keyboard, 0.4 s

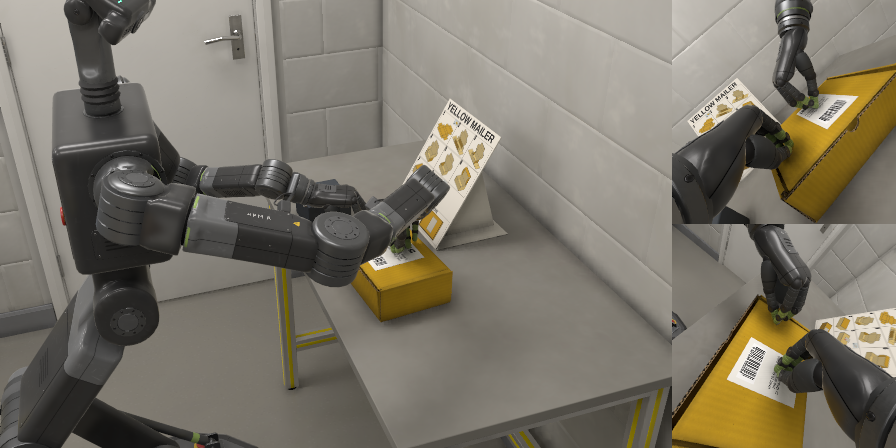R 106 909 1414, 0 100 1, -31 -1 95, 0, tips 13 45 123, 21 50 125, 4 50 124, -12 51 122, -28 53 109. L 25 910 1492, 47 88 -1, -88 47 2, 0, tips 15 -44 123, 22 -52 126, 4 -50 125, -12 -51 122, -27 -53 109. Base. Camera 1802, -1 51 86, 100 3 0

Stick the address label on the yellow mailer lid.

R> a4 r2 s1 L> f1 w1
